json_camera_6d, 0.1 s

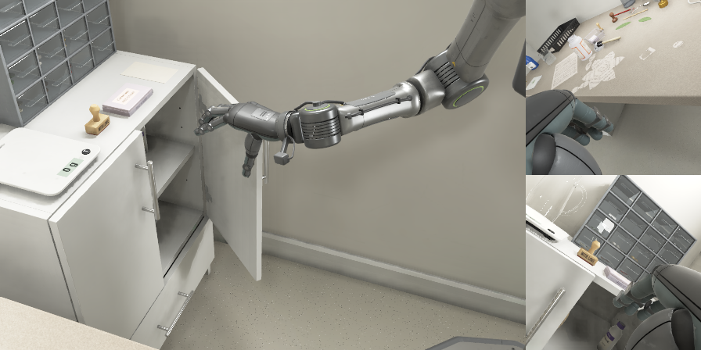R -84 -54 1284, -47 50 73, -73 -68 -1, 114, tips 18 -13 147, 25 124 148, 5 125 149, -15 125 145, -33 123 122. L 11 396 457, 0 78 62, 91 -26 33, 114, tips 18 13 147, 25 -124 148, 5 -124 149, -15 -125 145, -33 -123 122. Camera 1540, 1 -78 -62
{"right": {"position": [-0.084, -0.054, 1.284], "rotation": [-0.490, 0.539, -0.686, -0.732, -0.681, -0.011], "gripper": 0.114, "thumb": [0.018, -0.013, 0.147], "index": [0.025, 0.124, 0.148], "middle": [0.005, 0.125, 0.149], "ring": [-0.015, 0.125, 0.145], "little": [-0.033, 0.123, 0.122]}, "left": {"position": [0.011, 0.396, 0.457], "rotation": [-0.419, -0.566, 0.710, 0.908, -0.257, 0.331], "gripper": 0.114, "thumb": [0.018, 0.013, 0.147], "index": [0.025, -0.124, 0.148], "middle": [0.005, -0.124, 0.149], "ring": [-0.015, -0.125, 0.145], "little": [-0.033, -0.123, 0.122]}}

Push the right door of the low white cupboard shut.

{"right": {"position": [-0.035, -0.094, 1.320], "rotation": [-0.538, 0.515, -0.667, -0.667, -0.744, -0.036], "gripper": 0.114, "thumb": [0.018, -0.013, 0.147], "index": [0.025, 0.124, 0.148], "middle": [0.005, 0.125, 0.149], "ring": [-0.015, 0.125, 0.145], "little": [-0.033, 0.123, 0.122]}, "left": {"position": [0.011, 0.396, 0.457], "rotation": [-0.419, -0.566, 0.710, 0.908, -0.256, 0.332], "gripper": 0.114, "thumb": [0.018, 0.013, 0.147], "index": [0.025, -0.124, 0.148], "middle": [0.005, -0.124, 0.149], "ring": [-0.015, -0.125, 0.145], "little": [-0.033, -0.123, 0.122]}}
